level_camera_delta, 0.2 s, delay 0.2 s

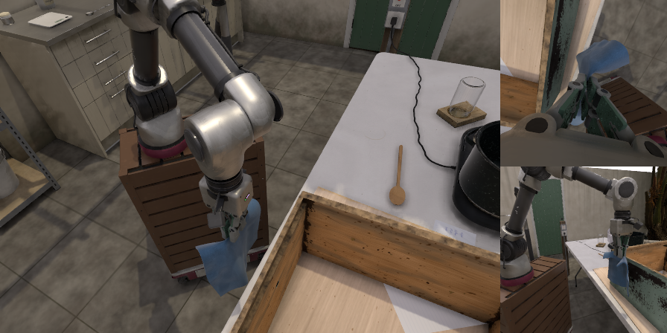R -72 547 367, 0 100 0, -89 0 45, 5. Camera 1591, -5 71 70, 100 7 0

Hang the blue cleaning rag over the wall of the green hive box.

R540497465500500500495
